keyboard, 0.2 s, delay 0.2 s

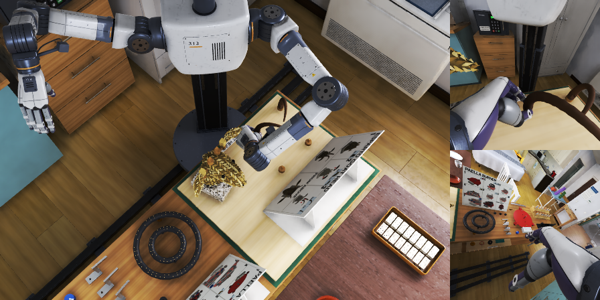R -510 1116 656, 0 100 0, 10 0 -99, 96, tips 15 -12 123, 21 106 124, 4 106 125, -13 107 122, -28 104 102. L 98 1546 810, 41 77 49, 76 1 -65, 4, tips 15 -32 124, 16 -58 126, 7 -45 63, -10 -42 56, -22 -42 51. Base. Camera 1636, -1 90 43, 100 1 0

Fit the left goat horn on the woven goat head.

L> d19 r8 s8 e8 x4
